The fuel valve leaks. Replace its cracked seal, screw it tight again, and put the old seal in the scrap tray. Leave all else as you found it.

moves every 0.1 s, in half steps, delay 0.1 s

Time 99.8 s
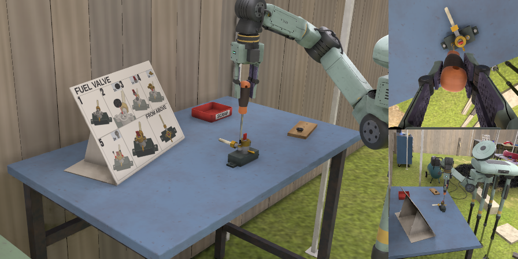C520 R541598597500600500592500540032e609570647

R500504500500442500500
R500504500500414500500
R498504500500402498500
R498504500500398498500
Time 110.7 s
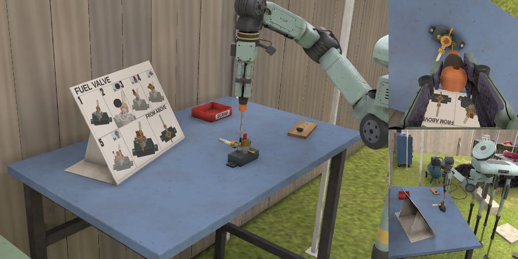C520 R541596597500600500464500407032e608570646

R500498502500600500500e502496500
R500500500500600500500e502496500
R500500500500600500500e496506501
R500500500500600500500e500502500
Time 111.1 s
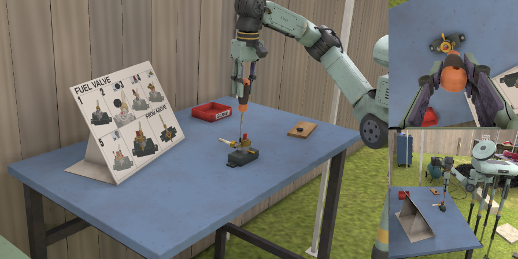C520 R541596597500600500409500458032e609569646

R500500500500602500500e502498500
R500500500500602500500e498504502
R500500500500602500500e500500500
R500500500500602500500e502498500
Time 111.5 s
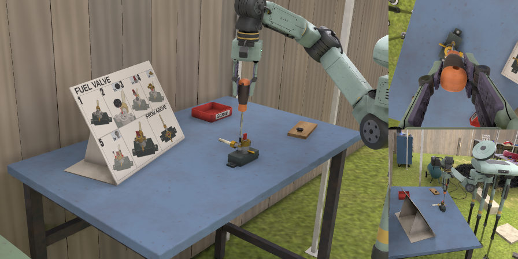C520 R541596597500600500406500533032e608569646

R502500500500600500500e498504502
R502500500500600500500e502500502
R500500502500600500500e504498499
R500498500500602500500e502500500
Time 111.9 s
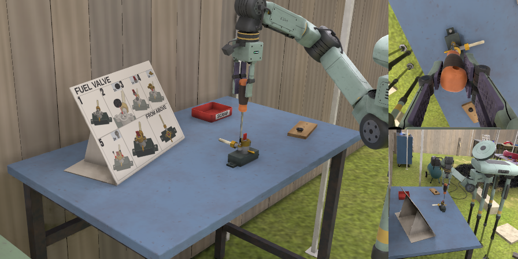C520 R541596597500600500455500589032e609569646

R500498500500602500500e500500500
R500500500500602500500e500500500
R500500500500604500500e500500502
R500500500500600500500e500500500
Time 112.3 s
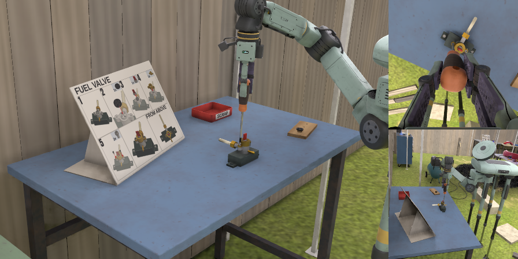C520 R541596597500600500531500595032e609569646

R500500498500600500500e500500500
R500500500500598500500e500500500
R500500500500570500500e495506503
R500502500500538500500
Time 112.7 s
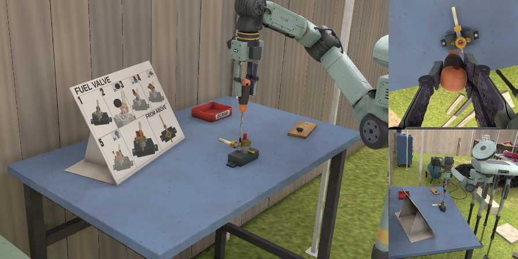C520 R541596597500600500586500551032e609569646

R500504500500516500500
R500504500
R500506500
R500506500500498500500
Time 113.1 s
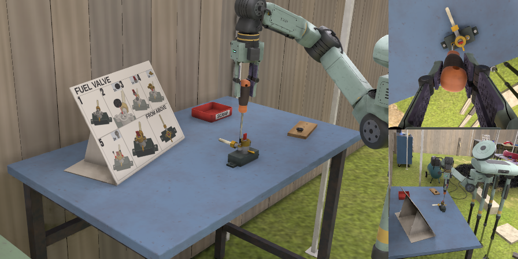C520 R541597597500600500591500541032e609569647

R500504500500488500500
R500502500500472500500
R500502500500444500500
R500502500500414500500
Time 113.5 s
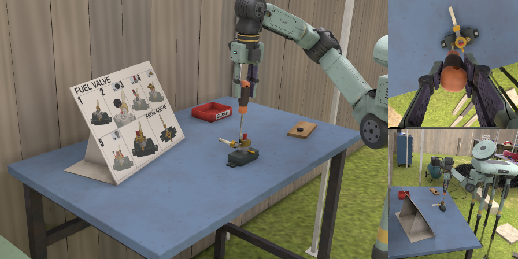C520 R541598597500600500584500555032e608571647

R500502500500400500500
R500502500500402500500
R500502502500400500500e486522503
R500502500500400500500e498506500
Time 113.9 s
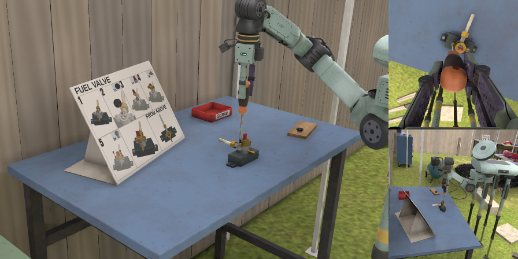C520 R541598597500600501526500597032e602578649

R500502500500400500500e502500502
R498502500500400500500e500500502
R498502500500398498500e500502502
R500502500500400500500e500502500
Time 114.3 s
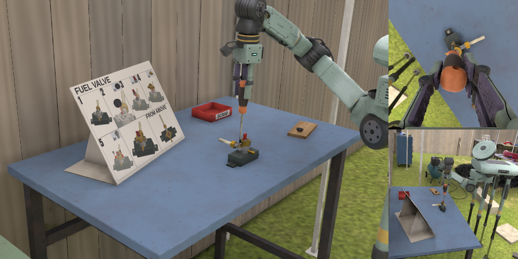C520 R541598597500600500452500588032e602579649

R500502500500400500500e502502502
R500502500500400500500e502500502
R498502500500400498500e500500500
R498502500500402500500e500500500
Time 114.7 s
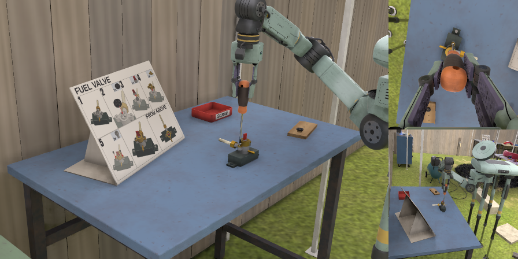C520 R541598597499600500405499530032e602579649

R500502500500402500500e502500502
R500502500500400500500e502500502
R500502500500400500500e498502500
R500502500500402500500e498502500
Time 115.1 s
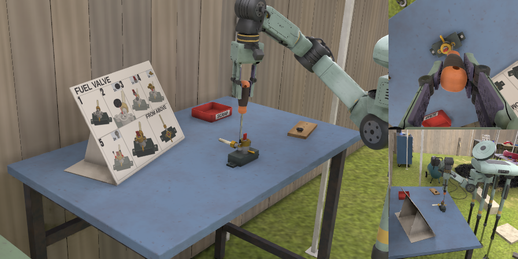C520 R541598597499600500410500456032e602579649

R500502500500400500500e500500500
R500502500500402500500e500500500
R500500500500398500500e500500500
R500500500500398500500e500500500
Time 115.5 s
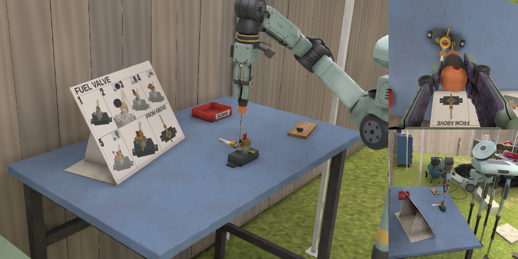C520 R541598597500600500465500406032e602579649

R500500500500402500500e500500500
R502500500500406500500e500500500
R502500500500426500500e500498500
R500500500500456500500
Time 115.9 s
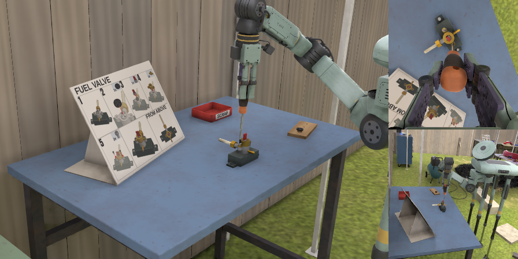C520 R541598597500600500536500407032e602579649

R500498500500484500500e502496498
R500496500500504500500
R500494500500510500500
R500492500
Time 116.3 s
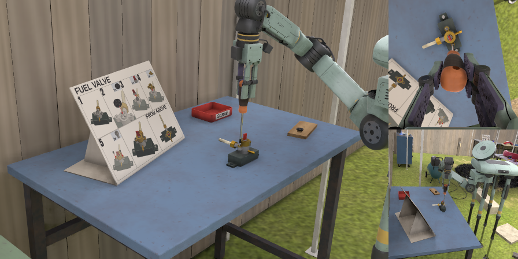C520 R541597597500600500545500411032e603578648

R500492500500504500500
R500494500500502500500
R500496500
hold
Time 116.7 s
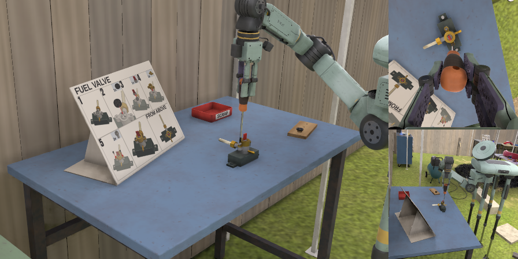C520 R541596597500600500543500410032e603577648

hold
hold
R504492499500516500500
R508484498500530500500
R514482497500536500500
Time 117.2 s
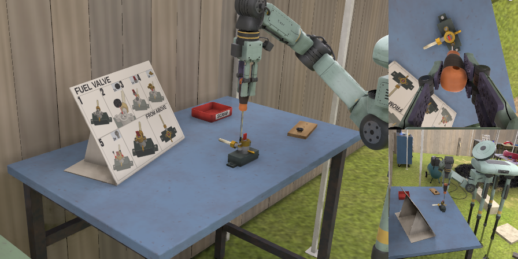C520 R541595597500600500538500408032e603576648

R518484498500536500500
R519490502500536500500
R520492506500536500500
R520494508500538500500
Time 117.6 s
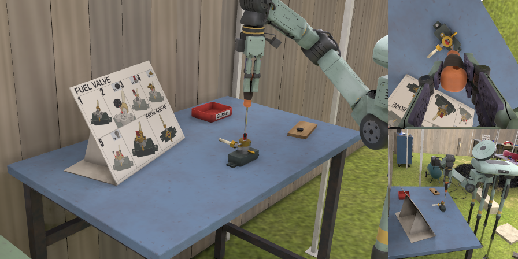C520 R545592597500600500512500401032e608572647

R517496513500538500500e534480505
R514500516500536498500e531482504
R510502518500536498500
R507502521500534500500
